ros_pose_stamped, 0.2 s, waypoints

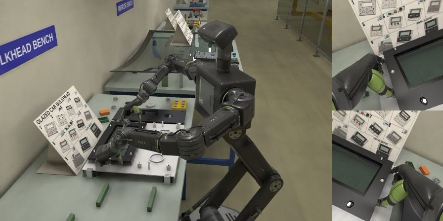R 414 -292 58, 12 31 -94, 93 -38 0, 64, tips 17 -6 124, 15 104 124, 7 43 74, -10 41 66, -21 39 59. L 572 43 57, -13 -32 -94, -93 37 1, 66, tips 10 7 123, 15 -105 124, 6 -43 74, -10 -40 66, -22 -39 60. Base. Camera 642 1200 846, -25 -87 -43, -96 28 -1
right_pose: {position: {x: 0.4143, y: -0.2923, z: 0.0584}, orientation: {x: -0.819, y: -0.549, z: -0.137, w: 0.095}}
right_gripper: {position: 0.0645}
right_thumb: {thumb_x: 0.0167, thumb_y: -0.0056, thumb_z: 0.1237}
right_index: {index_x: 0.0150, index_y: 0.1044, index_z: 0.1241}
right_middle: {middle_x: 0.0066, middle_y: 0.0433, middle_z: 0.0737}
right_ring: {ring_x: -0.0101, ring_y: 0.0406, ring_z: 0.0660}
right_little: {little_x: -0.0213, little_y: 0.0387, little_z: 0.0592}
left_pose: {position: {x: 0.5720, y: 0.0428, z: 0.0572}, orientation: {x: 0.551, y: -0.816, z: 0.095, w: 0.146}}
left_gripper: {position: 0.0663}
left_thumb: {thumb_x: 0.0097, thumb_y: 0.0071, thumb_z: 0.1231}
left_index: {index_x: 0.0147, index_y: -0.1051, index_z: 0.1238}
left_middle: {middle_x: 0.0061, middle_y: -0.0433, middle_z: 0.0744}
left_ring: {ring_x: -0.0098, ring_y: -0.0404, ring_z: 0.0663}
left_little: {little_x: -0.0215, little_y: -0.0392, little_z: 0.0595}
base: {forward: 0.0000, left: 0.0000, turn_left: 0.000}

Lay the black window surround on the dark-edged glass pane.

right_pose: {position: {x: 0.4138, y: -0.2919, z: 0.0599}, orientation: {x: -0.810, y: -0.561, z: -0.141, w: 0.100}}
right_gripper: {position: 0.0630}
right_thumb: {thumb_x: 0.0188, thumb_y: -0.0067, thumb_z: 0.1227}
right_index: {index_x: 0.0220, index_y: 0.1007, index_z: 0.1260}
right_middle: {middle_x: 0.0067, middle_y: 0.0433, middle_z: 0.0738}
right_ring: {ring_x: -0.0101, ring_y: 0.0403, ring_z: 0.0653}
right_little: {little_x: -0.0211, little_y: 0.0386, little_z: 0.0592}
left_pose: {position: {x: 0.5719, y: 0.0408, z: 0.0577}, orientation: {x: 0.550, y: -0.816, z: 0.098, w: 0.148}}
left_gripper: {position: 0.0661}
left_thumb: {thumb_x: 0.0218, thumb_y: 0.0071, thumb_z: 0.1231}
left_index: {index_x: 0.0178, index_y: -0.1099, index_z: 0.1218}
left_middle: {middle_x: 0.0061, middle_y: -0.0432, middle_z: 0.0740}
left_ring: {ring_x: -0.0098, ring_y: -0.0404, ring_z: 0.0668}
left_little: {little_x: -0.0212, little_y: -0.0387, little_z: 0.0596}
base: {forward: 0.0001, left: 0.0002, turn_left: 0.000}
